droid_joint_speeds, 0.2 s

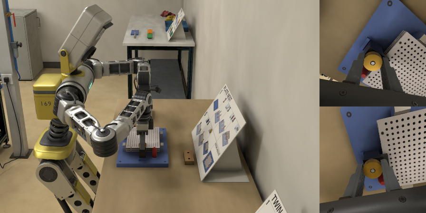R joints 77 56 -70 125 -91 102 -113, 352 -204 87, 0 0 -100, -1 100 0, 30. L joints 87 24 -83 114 -90 97 112, 352 40 89, 0 0 -100, 39 -92 0, 30. Torso joints 381. Base. Camera 393 -1592 869, 2 92 -40, 100 -2 1

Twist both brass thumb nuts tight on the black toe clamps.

[-0.04, 0.00, 0.04, 0.00, -0.01, 0.01, 1.89, 0.99, -0.01, -0.01, 0.01, 0.00, 0.00, 0.02, -1.90, 0.99, 0.000, 0.000, 0.000, 0.00]
